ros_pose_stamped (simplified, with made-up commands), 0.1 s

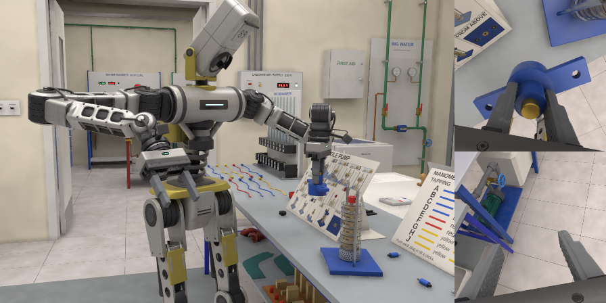R 454 -360 257, 72 1 -69, 1 -100 0, 65. L 398 194 221, -1 0 -100, 32 -95 0, 31. Base. Camera 1182 -833 476, -76 63 -13, 64 77 1
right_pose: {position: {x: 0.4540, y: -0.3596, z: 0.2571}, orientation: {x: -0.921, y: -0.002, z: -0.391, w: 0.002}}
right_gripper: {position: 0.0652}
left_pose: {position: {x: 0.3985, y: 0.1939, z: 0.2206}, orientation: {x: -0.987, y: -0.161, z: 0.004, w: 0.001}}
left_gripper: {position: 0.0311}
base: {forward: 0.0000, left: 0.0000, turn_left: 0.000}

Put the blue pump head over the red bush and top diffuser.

right_pose: {position: {x: 0.4539, y: -0.3597, z: 0.2572}, orientation: {x: -0.920, y: -0.002, z: -0.391, w: 0.003}}
left_pose: {position: {x: 0.4401, y: 0.1755, z: 0.2498}, orientation: {x: -0.991, y: -0.134, z: -0.001, w: -0.001}}
left_gripper: {position: 0.0219}
